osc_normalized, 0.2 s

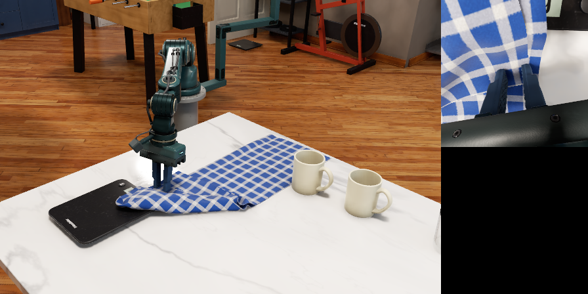R 481 -485 926, 4 -10 -99, -97 -25 -1, 20. Camera 1326 -1128 1613, -62 63 -48, 70 71 2

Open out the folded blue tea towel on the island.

[0.002, -0.001, 0.001, 0.005, 0.006, 0.001, 0.81]
